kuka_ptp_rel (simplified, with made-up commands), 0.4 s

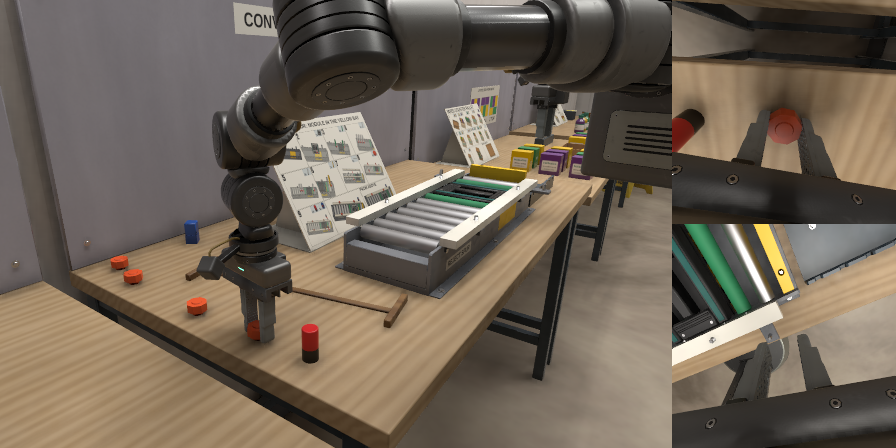R joints 126 51 -120 130 -75 16 -15, 410 -340 1047, 0 0 -100, 0 -100 0, 30. L joints 95 73 -124 92 -61 1 20, 409 581 836, 0 0 -100, 100 2 0, 30. Torso joints 755. Base. Camera -114 916 1214, 69 -65 -33, -69 -73 1

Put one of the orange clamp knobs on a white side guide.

R: PTP_REL {A1 0.03, A2 0.12, A3 -0.02, A4 0.08, A5 -0.01, A6 -0.03, A7 -0.03}
L: PTP_REL {A1 3.86, A2 1.34, A3 1.75, A4 3.26, A5 -5.40, A6 -0.28, A7 1.60}
L: GRIP(0.0)
